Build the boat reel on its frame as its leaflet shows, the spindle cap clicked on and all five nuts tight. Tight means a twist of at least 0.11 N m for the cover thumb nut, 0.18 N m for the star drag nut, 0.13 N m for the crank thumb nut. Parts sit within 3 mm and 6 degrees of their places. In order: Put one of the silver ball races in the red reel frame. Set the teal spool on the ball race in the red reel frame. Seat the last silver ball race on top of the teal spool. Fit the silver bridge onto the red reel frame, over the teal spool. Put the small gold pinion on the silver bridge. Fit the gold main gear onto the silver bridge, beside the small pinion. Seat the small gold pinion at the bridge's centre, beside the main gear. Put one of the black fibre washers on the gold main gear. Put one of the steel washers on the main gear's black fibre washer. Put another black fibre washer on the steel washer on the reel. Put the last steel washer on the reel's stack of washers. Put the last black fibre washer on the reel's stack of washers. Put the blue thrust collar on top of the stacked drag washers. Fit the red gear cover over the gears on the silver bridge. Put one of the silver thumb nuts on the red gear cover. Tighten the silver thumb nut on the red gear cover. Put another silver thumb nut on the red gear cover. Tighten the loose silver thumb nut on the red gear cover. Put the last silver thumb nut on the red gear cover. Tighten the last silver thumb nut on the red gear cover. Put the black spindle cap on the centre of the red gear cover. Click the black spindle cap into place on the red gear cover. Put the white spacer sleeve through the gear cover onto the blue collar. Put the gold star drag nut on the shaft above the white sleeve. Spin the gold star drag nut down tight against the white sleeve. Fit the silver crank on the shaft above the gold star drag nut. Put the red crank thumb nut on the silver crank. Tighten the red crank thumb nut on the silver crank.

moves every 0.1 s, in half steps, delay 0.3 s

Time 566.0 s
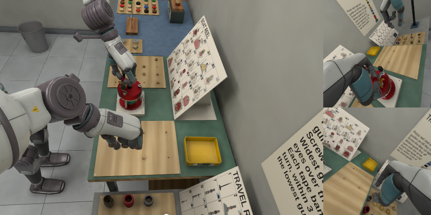C551 R484635321500600500600500506011t522536653i523580655m509555592e396537231 L474646397500600502423499564003t524459632i527427635m509445580e421552516

Lt500500499i500499499
Lt500500499i500498499
Lt500502500i500496500
Lt500502500
Lt500502500
hold
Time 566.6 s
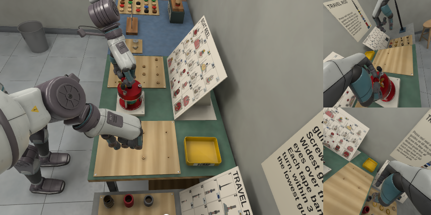C551 R484635321500600500600500506011t522536653i523580655m509555592e396537231 L475646397500600500431500572005t524462633i527425635m509446581e421547516

L498500500500490502500m500500501
L498502502500460502500t500499500i499499500m500500506
L498502502500432500500m500500508e496560496
L498500502500416498500m500500508
L498496500502408498500m500499506e522556458
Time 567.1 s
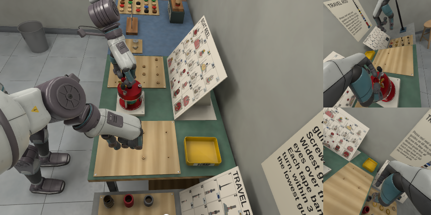C551 R484635321500600500600500506011t522536653i523580655m509555592e396537231 L475646397500600500429500570010t524464632i527422635m509447581e421547516

L496502500502404498500
L498500498504404498500t501500501m500499503e541548426
L496502498504404500500
L496500498504408500500i500501500e539546414
L496502498506440500500t500496500i500504500
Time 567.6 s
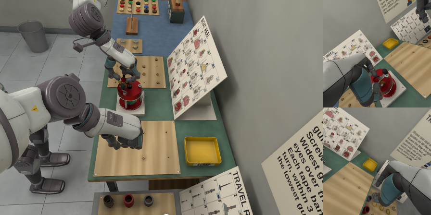C551 R484635321500600500600500506011t522536653i523580655m509555592e396536231 L474645398499600498400499503009t524463633i526421635m509446591e423563510

L500500498506476498500t500495500
Li500504501
L498500502502500500500t500502500i500500501
Lt500496497i501506497m500500498
Lt501487493i503513492m500501496
